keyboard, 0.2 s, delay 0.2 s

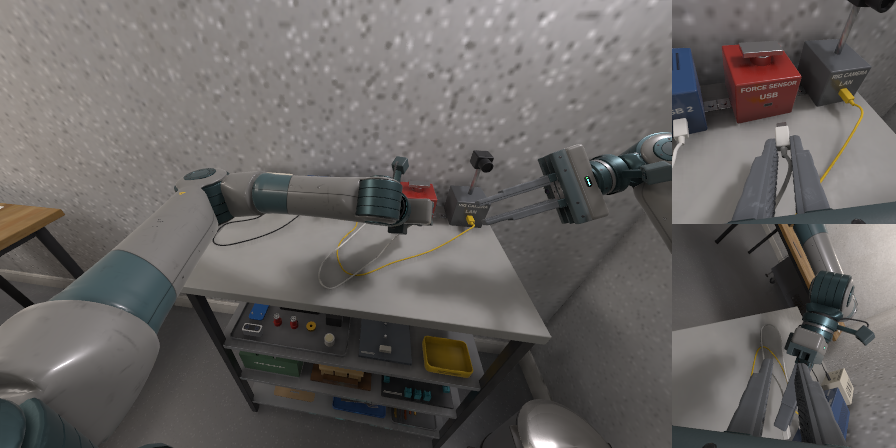R 286 265 396, -92 39 0, -31 -73 61, 26. L 199 375 517, 50 61 62, 86 -27 -43, 15. Base. Head 20 36. Camera 452, 0 60 80, 100 0 0

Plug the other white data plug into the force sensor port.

R> d9 r11 s18 e1 L> d10 f11 w13 i3 q5 j4 x15
